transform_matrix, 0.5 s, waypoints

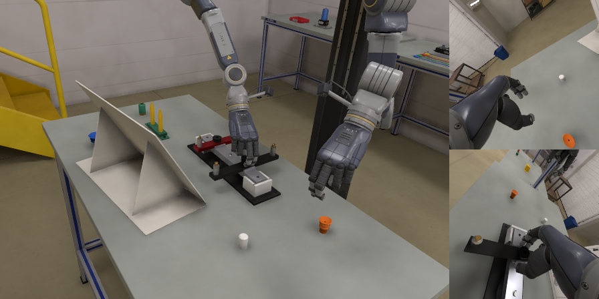R 377 71 80, 0 -1 -100, 30 95 0, 36, tips 15 21 124, 24 72 125, 6 72 125, -10 41 65, -21 39 59. L 421 397 195, 0 0 -100, -97 -24 0, 44, tips 15 -17 124, 23 -76 126, 6 -76 125, -10 -40 66, -21 -39 59. Base. Camera 962 791 635, -50 -71 -50, -83 55 5
right matrix: -0.954 0.300 0.002 0.377 0.300 0.954 -0.005 0.071 -0.004 -0.005 -1.000 0.080; gripper: 0.036; thumb: 0.015 0.021 0.124; index: 0.024 0.072 0.125; middle: 0.006 0.072 0.125; ring: -0.010 0.041 0.065; little: -0.021 0.039 0.059
left matrix: 0.241 -0.971 0.000 0.421 -0.971 -0.241 -0.001 0.397 0.001 0.000 -1.000 0.195; gripper: 0.044; thumb: 0.015 -0.017 0.124; index: 0.023 -0.076 0.126; middle: 0.006 -0.076 0.125; ring: -0.010 -0.040 0.066; little: -0.021 -0.039 0.059
base: 0.000 0.000 0.000

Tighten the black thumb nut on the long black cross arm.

right matrix: -0.679 -0.734 -0.004 0.379 -0.734 0.679 0.007 0.075 -0.003 0.008 -1.000 0.082; gripper: 0.037; thumb: 0.016 0.021 0.124; little: -0.021 0.039 0.060
left matrix: 0.241 -0.971 0.000 0.421 -0.971 -0.241 -0.002 0.398 0.002 0.000 -1.000 0.195; gripper: 0.045; thumb: 0.015 -0.018 0.124; index: 0.024 -0.077 0.126; middle: 0.006 -0.077 0.125; little: -0.021 -0.039 0.058
